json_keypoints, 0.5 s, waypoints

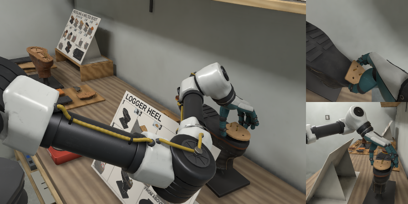R 428 -663 207, -3 -10 -99, 58 -81 7, 67, tips 14 9 124, 21 92 127, 4 90 126, -13 106 122, -28 104 102. Base. Camera -336 -443 658, 90 4 -44, 7 -100 4
{"arm": {"points": [431.4, -650.6, 326.5, 402.9, -627.5, 204.3, 453.3, -698.0, 210.0], "thumb": [14.3, 8.9, 124.3], "index": [21.3, 91.7, 126.9], "middle": [4.1, 89.7, 125.8], "ring": [-12.6, 106.4, 121.9], "little": [-27.8, 103.9, 102.5]}, "base": [0.0, 0.0, 0.000]}

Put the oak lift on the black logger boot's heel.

{"arm": {"points": [431.6, -650.7, 316.3, 407.4, -633.6, 194.5, 449.1, -692.1, 199.3], "thumb": [13.9, 16.4, 124.1], "index": [21.3, 90.7, 127.0], "middle": [3.6, 83.4, 124.7], "little": [-27.8, 104.1, 102.5]}}
